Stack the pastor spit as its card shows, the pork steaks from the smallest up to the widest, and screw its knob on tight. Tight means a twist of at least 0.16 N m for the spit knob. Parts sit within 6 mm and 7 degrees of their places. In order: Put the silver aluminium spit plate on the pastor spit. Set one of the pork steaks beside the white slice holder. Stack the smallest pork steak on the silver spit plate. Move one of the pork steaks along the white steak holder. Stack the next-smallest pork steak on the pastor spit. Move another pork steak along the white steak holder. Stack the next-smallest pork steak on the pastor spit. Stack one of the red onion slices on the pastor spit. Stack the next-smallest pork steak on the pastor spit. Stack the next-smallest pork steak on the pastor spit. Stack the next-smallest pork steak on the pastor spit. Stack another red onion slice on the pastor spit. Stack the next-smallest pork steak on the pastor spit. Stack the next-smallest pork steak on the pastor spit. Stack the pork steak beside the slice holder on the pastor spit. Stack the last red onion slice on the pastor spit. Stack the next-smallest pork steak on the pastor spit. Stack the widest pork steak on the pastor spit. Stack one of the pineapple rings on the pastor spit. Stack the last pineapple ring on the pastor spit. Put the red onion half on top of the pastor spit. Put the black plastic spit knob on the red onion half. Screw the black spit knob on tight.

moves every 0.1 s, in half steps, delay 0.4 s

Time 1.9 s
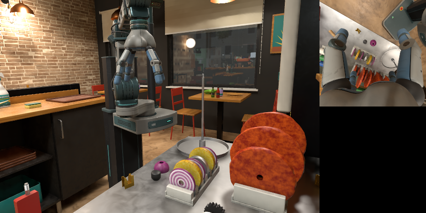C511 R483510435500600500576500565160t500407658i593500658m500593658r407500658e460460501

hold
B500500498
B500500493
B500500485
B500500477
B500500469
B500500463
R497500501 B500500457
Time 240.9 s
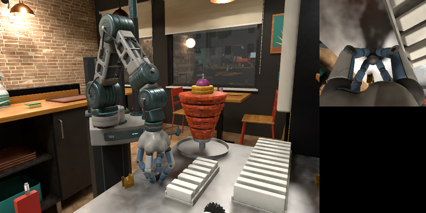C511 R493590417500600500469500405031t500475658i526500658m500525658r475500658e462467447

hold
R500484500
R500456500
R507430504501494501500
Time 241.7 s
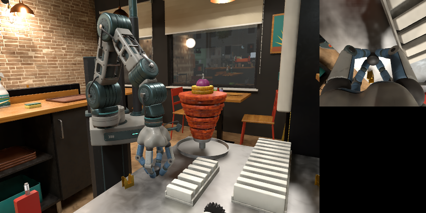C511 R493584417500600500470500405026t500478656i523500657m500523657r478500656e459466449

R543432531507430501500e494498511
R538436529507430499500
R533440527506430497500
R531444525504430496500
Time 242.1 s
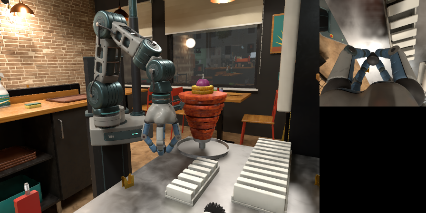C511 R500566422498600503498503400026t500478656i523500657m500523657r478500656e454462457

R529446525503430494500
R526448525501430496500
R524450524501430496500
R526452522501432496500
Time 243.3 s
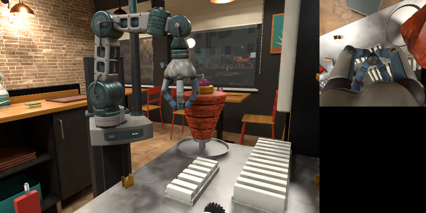C511 R517533438501600504600500494026t500478656i523500657m500523656r478500656e451461464

R519462524497432497500
R519464527494432497500
R517464528494432497500
R519464530493432499500i457500467
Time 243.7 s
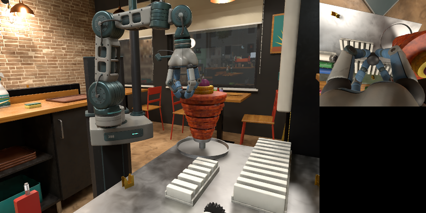C511 R521524443503600502591497542026t500478656i523500657m500523656r478500656e451461465

R520468528493434499500e516498515
R522470529494434500500e513498518
R522468535494434500500
R522466535494432500500
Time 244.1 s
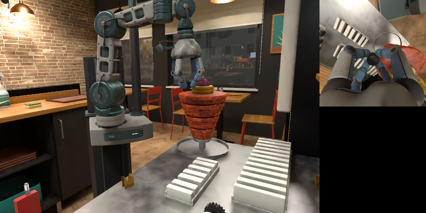C511 R525516449504600499559498581026t500478656i523500657m500523656r478500656e453461465

R523468534496430501500
R524470538494430503500
R527472544494432503500
R529472545496432504500
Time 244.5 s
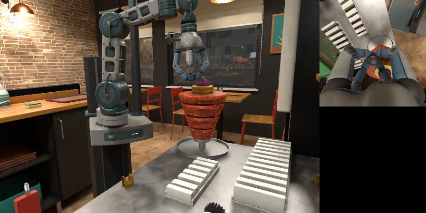C511 R529509456506600497514502599026t500478656i523500657m500523656r478500656e456461468

R533476549499432504500
R537480556500432506500
R539484563501432507500
R539494560501442507500
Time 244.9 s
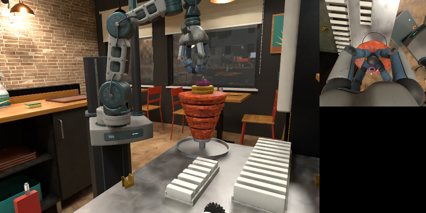C511 R535503464505600497465505593025t500478656i523500657m500523656r478500656e462461469

R532512545503460506500
R517518525503480503500t500527484m501458468
R506512508
R500504503500498500500
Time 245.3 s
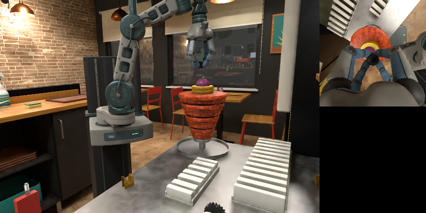C511 R542498476502600499424502565025t500478656i522500657m500523656r478500656e474462473

hold
hold
R499508499
R499518499
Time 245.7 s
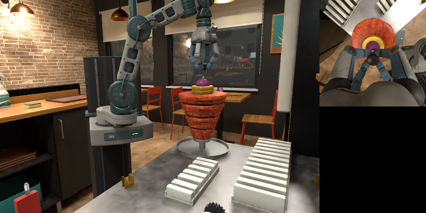C511 R546501481500600500416500555025t500478656i522500657m500523656r478500656e479463475

R500522497
R500520500
R500518500
R500516500
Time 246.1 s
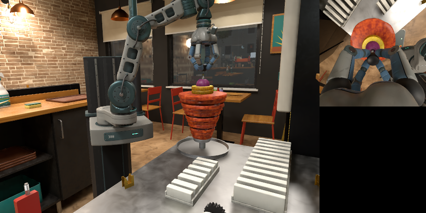C511 R545502481500600500416500554025t500478656i522500657m500523656r478500656e479463475

R499510499
hold
hold
R499502499500546500500
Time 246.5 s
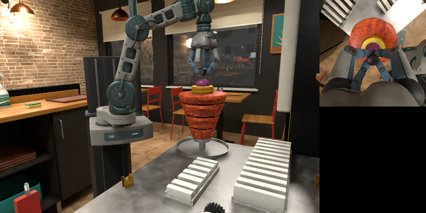C511 R546507481500600500416500554025t500478656i522500657m500523656r478500656e477463475

R499502499500590500500
R499502499500612500500
R499502499500614500500
R497502500500614500500
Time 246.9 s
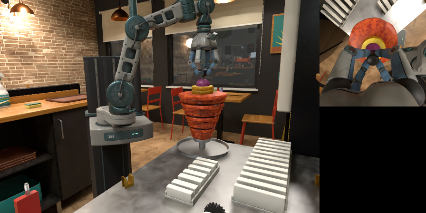C511 R546507481500600500418500557025t500478656i522500657m500522656r478500656e477463474

R497502500500614500500
R499502499500614500500
R500502500500614500500
R500502500500614500500
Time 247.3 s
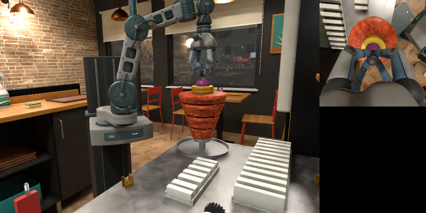C511 R546507481500600500482500598025t500478656i522500657m500522656r478500656e477463475

R500502500500612500500
R500502500500612500500
R500502500500614500500
R500502500500614500500
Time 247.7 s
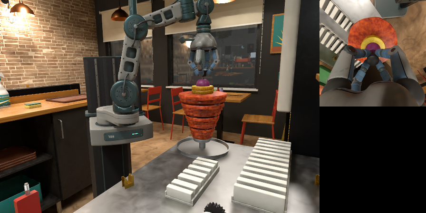C511 R546507481500600500559500580025t500478656i522500657m500522656r478500656e476462476

R500502500500614500500
R500502500501614501500
R500502500501614501500
R500502500500614500500e500500503
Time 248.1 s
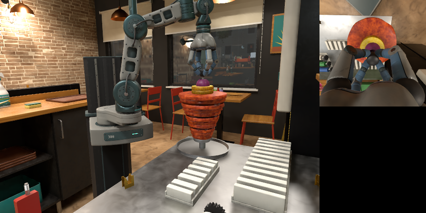C511 R546507481501600500599499512025t500478656i522500657m500522656r478500656e476461478

R499502499500614500500
R499502499500612500500t500526485i457500466m501458469
R499502499501614501500
R499502499500614500500
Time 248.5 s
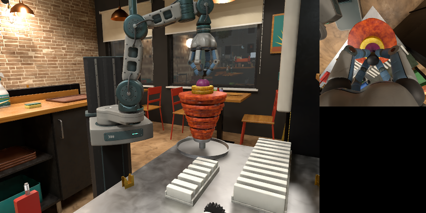C511 R546507481500600500577500436025t500478656i522500657m500522656r478500656e476461480

R499502499500614500500
R499502499500614500500
R499502499501614501500
R499502499501614501500
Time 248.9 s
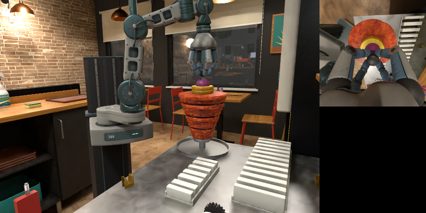C511 R546508481500600500507500400025t500478656i522500657m500522656r478500656e475461481

R499502499500606500500
R499502499500568500500
R499502499500528500500
hold
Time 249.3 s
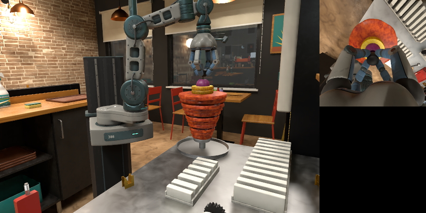C511 R546508481500600500432500426025t500478656i522500656m500522656r478500656e476460485

hold
hold
Rt500514493i475500486m501477487r524500487
Rt500501500i501500500m500499500r501500500
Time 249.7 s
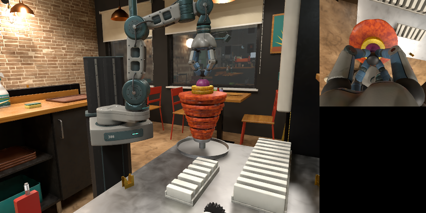C511 R546508481500600500409500459025t500478656i522500656m500522656r478500656e476460487

Rt500498500i502500500m500502500r498500500
Rt500496500i504500500m500504500r496500500
R499504499t500493500i507500500m500507500r492500500
Rt500492500i508500500m500508500r491500500
Rt500495501i505500501m500505501r494500501
hold
R500500500500474500500
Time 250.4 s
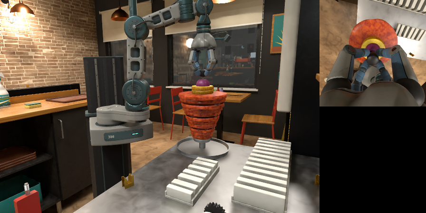C511 R546508481500600500409500459031t500475656i525500657m500525657r475500657e476460487

R500500500500430500500
R500498500500398500500
R499498499500386500500
R500500500500384500500
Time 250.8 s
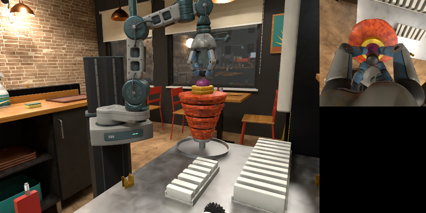C511 R546508481500600500409500459045t500468657i532500658m500532657r467500658e476460487

R500500500500386500500
R500500500500386500500
R500498500500384500500
R500498500500384500500
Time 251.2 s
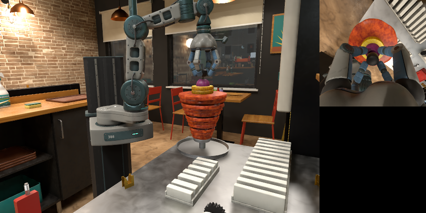C511 R546508481500600500451500413045t500468657i532500658m500532657r467500658e476460485

R500500500500386500500
R499500499500386500500
R499500499500386500500
R500500500500384500500
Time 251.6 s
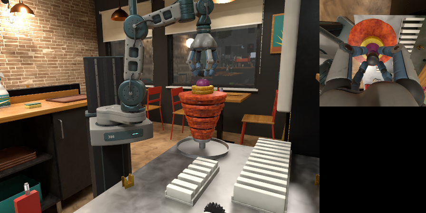C511 R546508481500600500532500405045t500468657i532500658m500532657r467500658e476461482

R501500501500384500500
R500500500500384500500
R500498500500386500500
R500498500500386500500
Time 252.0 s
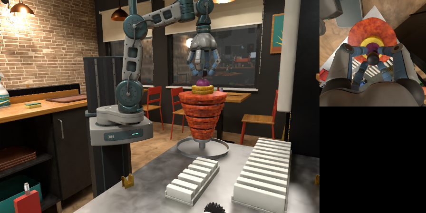C511 R545508481500600500592500460045t500468657i532500658m500532657r467500658e475461479

R500500500499384501500
R499500499500384500500
R499500499500386500500
R500498500500386500500
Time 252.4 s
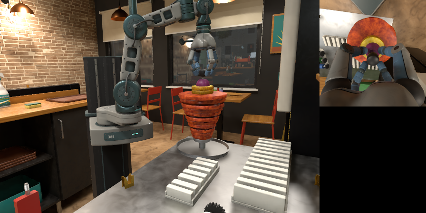C511 R546508481501600500591499541045t500468657i532500658m500532657r467500658e476461478

R500498500500384500500
R499500501500384500500
R500500500500386500500
R500500500500386500500
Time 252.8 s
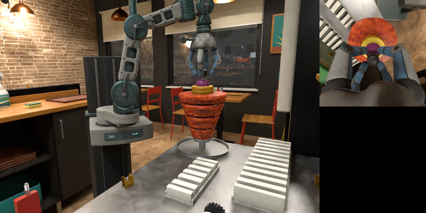C511 R546508481500600500530500595045t500468657i532500658m500532657r467500658e476462476

R500500500500384500500
R499500499500410497500
R500500500501454499500
R500498500500488500500
